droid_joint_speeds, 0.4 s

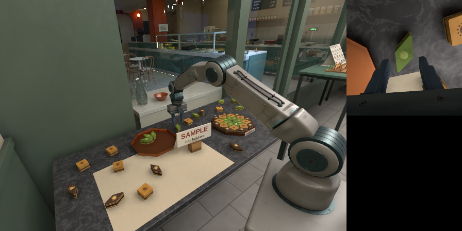R joints 10 56 -12 64 11 61 4, 690 -187 919, 0 0 -100, -45 -89 0, 44. Torso joints 544. Base. Camera 134 538 1415, 57 -70 -44, -79 -61 -6

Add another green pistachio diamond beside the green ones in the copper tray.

[0.01, 0.03, 0.01, 0.01, 0.00, -0.04, -0.01, 0.60, 0.000, 0.000, 0.000, 0.000]
